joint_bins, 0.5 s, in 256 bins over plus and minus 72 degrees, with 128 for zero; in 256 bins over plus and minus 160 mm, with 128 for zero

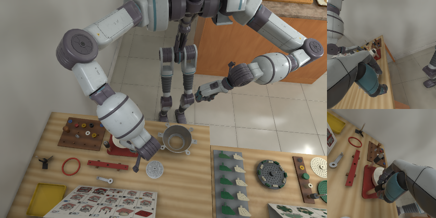R joints -60 138 39 93 108 -89 168, 586 -389 131, -13 12 -98, -68 -74 0, 18, tips 19 38 153, 34 77 154, 9 76 154. L joints 77 52 -75 133 85 -60 -15, 414 23 226, -2 -2 -100, 2 100 -2, 23, tips 21 -28 153, 22 -88 154, 9 -54 93. Torso joints 544. Base. Camera 936 -322 1113, -49 11 -87, 17 98 3

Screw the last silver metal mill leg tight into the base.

140 127 115 160 67 148 75 52 128 125 128 128 132 128 127 131 128 128 128 128 128 128 128 128 50 128 128 128 128 128 128 128 128 128 129 128 128 128
